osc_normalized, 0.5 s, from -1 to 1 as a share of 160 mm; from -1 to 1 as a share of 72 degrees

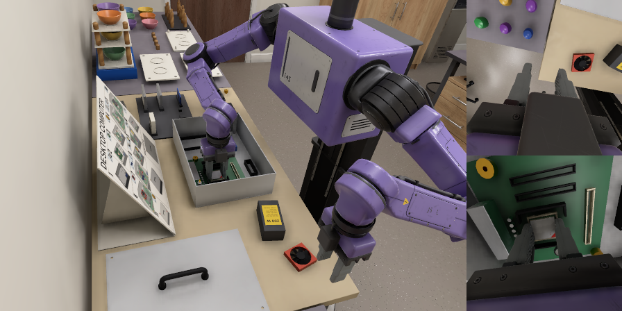R 334 -49 28, 0 0 -100, -100 9 0, 34. L 279 420 170, 0 0 -100, -7 -100 0, 40. Base. Camera 652 685 740, -35 -70 -62, -92 39 8

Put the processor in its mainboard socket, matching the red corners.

[0.008, -0.009, 0.064, 0.001, -0.002, 0.000, -0.05, 0.000, 0.000, 0.000, 0.000, 0.000, 0.000, 0.15, 0.000, 0.000, 0.000]
